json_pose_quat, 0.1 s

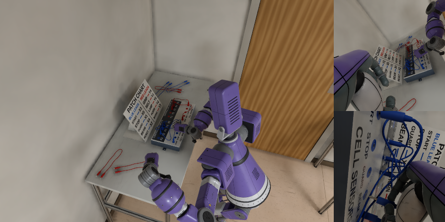R 509 -165 99, 55 -72 -42, 79 61 0, 1, tips 17 34 106, 19 56 108, 6 45 64, -10 42 57. L 288 380 418, 16 -21 -96, -58 77 -27, 11, tips 18 -29 107, 17 -65 108, 6 -43 74, -10 -40 66. Base. Camera -165 882 1466, 43 -57 -70, -80 -59 -1
{"right": {"position": [0.509, -0.165, 0.099], "rotation": [0.484, 0.371, 0.756, -0.239], "gripper": 0.001, "thumb": [0.017, 0.034, 0.106], "index": [0.019, 0.056, 0.108], "middle": [0.006, 0.045, 0.064], "ring": [-0.010, 0.042, 0.057]}, "left": {"position": [0.288, 0.380, 0.418], "rotation": [0.045, -0.317, 0.939, -0.127], "gripper": 0.011, "thumb": [0.018, -0.029, 0.107], "index": [0.017, -0.065, 0.108], "middle": [0.006, -0.043, 0.074], "ring": [-0.010, -0.040, 0.066]}, "base": [0.000, 0.000, 0.000]}

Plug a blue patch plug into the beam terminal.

{"right": {"position": [0.509, -0.165, 0.098], "gripper": 0.000, "thumb": [0.018, 0.039, 0.104], "index": [0.019, 0.050, 0.105]}, "left": {"thumb": [0.017, -0.028, 0.107], "index": [0.017, -0.066, 0.108]}}
